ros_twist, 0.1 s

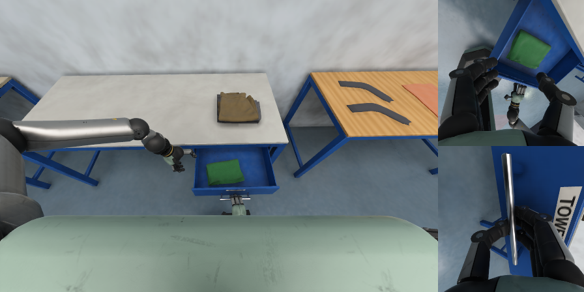R 323 -95 648, 83 11 -54, 55 1 84, 0, tips 0 -2 142, 23 2 144, 0 9 147, -23 -2 142. L 448 171 883, 10 -30 -95, 50 -81 31, 69, tips 0 56 145, 23 -31 146, 0 -31 147, -23 -31 147. Base. Head 0 58. Camera 124 0 1564, 53 0 -85, 0 -100 0

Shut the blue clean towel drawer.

right_twist: {linear: {x: 0.000, y: 0.000, z: 0.000}, angular: {x: 0.00, y: 0.00, z: 0.00}}
right_gripper: {position: 0.000}
right_thumb: {thumb_x: 0.000, thumb_y: 0.000, thumb_z: 0.000}
right_index: {index_x: 0.000, index_y: 0.000, index_z: 0.000}
right_middle: {middle_x: 0.000, middle_y: 0.000, middle_z: 0.000}
right_ring: {ring_x: 0.000, ring_y: 0.000, ring_z: 0.000}
left_twist: {linear: {x: -0.032, y: 0.118, z: 0.042}, angular: {x: -0.06, y: 0.06, z: 0.30}}
left_gripper: {position: 0.069}
left_thumb: {thumb_x: 0.000, thumb_y: 0.000, thumb_z: 0.000}
left_index: {index_x: 0.000, index_y: 0.000, index_z: 0.000}
left_middle: {middle_x: 0.000, middle_y: 0.000, middle_z: 0.000}
left_ring: {ring_x: 0.000, ring_y: 0.000, ring_z: 0.000}
cmd_vel: {linear: {x: 0.000, y: 0.000}, angular: {z: 0.00}}
head: {pan: 0.00, tilt: 0.00}
